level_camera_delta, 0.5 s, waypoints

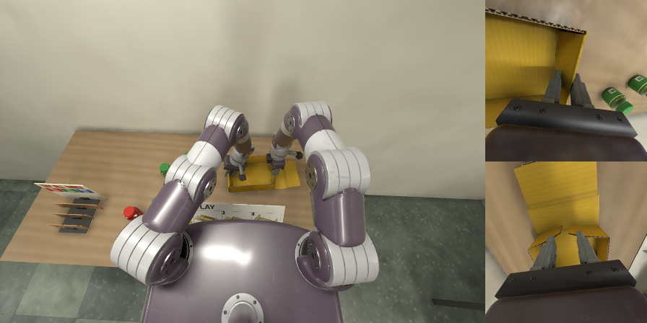R 150 847 459, 1 100 1, 7 1 -100, 40. L -64 866 443, -31 95 -2, -95 -32 -7, 23. Base. Camera 918, 0 86 51, 100 0 0

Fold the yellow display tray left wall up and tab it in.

R500504499500500500501 L500502499502500464499 B500500500
